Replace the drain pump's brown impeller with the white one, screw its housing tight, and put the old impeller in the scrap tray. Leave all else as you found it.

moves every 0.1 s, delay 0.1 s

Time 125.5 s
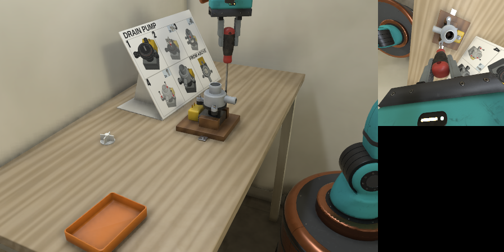C528 R526568505500600500405500469032

R502502500500424500500
R502502500500424500500
R502502500500424499500
R501502501500425499500
R501502501500425499500
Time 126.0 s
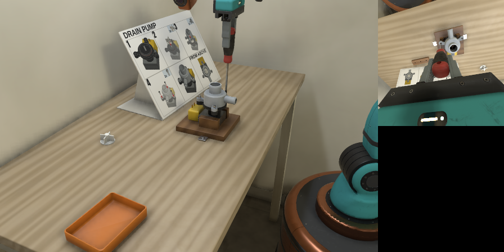C528 R526568504500600500477500403032

R501502501500425499500
R501502501500424500500
R501502501500424500500
R501502501500424500500
R501502501500425500500
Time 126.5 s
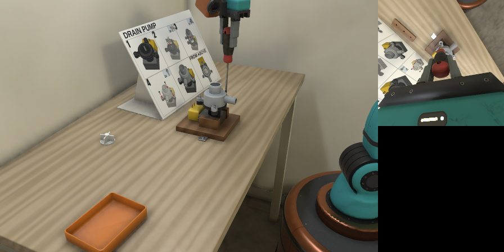C528 R526568505500600500571500430032

R501502501501425500500
R500502501501425500500
R500502500501425500500
R500502500501424500500
R500502500501424500500
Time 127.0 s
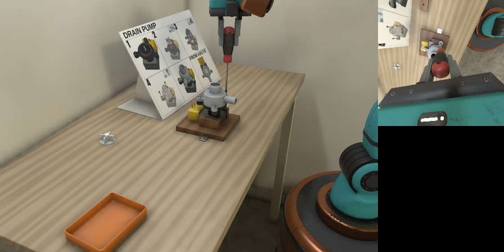C528 R526568505500600500597500523032

R500500500500435500500
R500495500500456500500
R501492500500488500500
R501492500501523500500
R502494500501550500500
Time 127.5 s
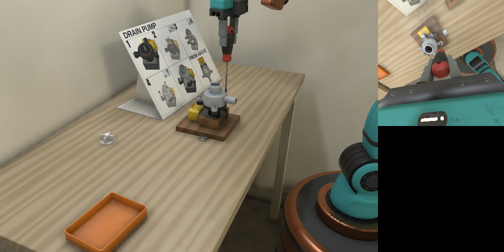C528 R526567505500600500575500566032

R502497500500566500500
R501498500500571500500
R502498500500573501500
R501498500500574501500
R502499500500575501500
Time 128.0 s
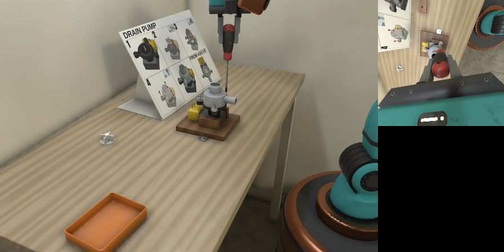C528 R526567505501600500598499478032

R501499500500575501500
R501499500500575501500
R501499500500574501500
R502498499500574501500
R502499499500574500500
